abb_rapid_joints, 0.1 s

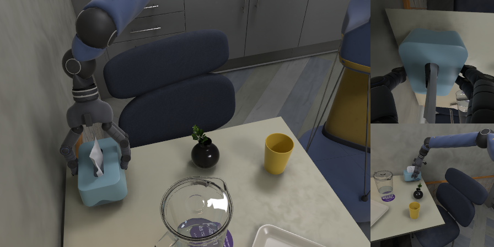R joints -62 132 37 64 -42 37 -16, 986 -620 81, 32 25 -91, -69 72 -5, 103, tips 0 -63 177, 15 63 178, -15 61 178. Torso joints 495. Camera 1302 -130 716, -60 -40 -69, -52 86 -5
MoveAbsJ [-61.9,132.3,37.4,63.7,-42.1,37.0,-15.9], vmax, fine, tool0;
g_MoveTo 102.6;
Set_thumb [0.0,-63.3,176.6];
Set_index [15.2,62.5,178.2];
Set_middle [-15.2,61.0,178.1];
Set_torso [495.3];

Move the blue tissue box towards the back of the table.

MoveAbsJ [-62.2,132.1,37.4,63.8,-41.6,36.6,-15.9], vmax, fine, tool0;
g_MoveTo 87.6;
Set_thumb [0.0,-46.3,176.5];
Set_index [15.2,50.9,178.4];
Set_middle [-15.2,46.5,178.0];
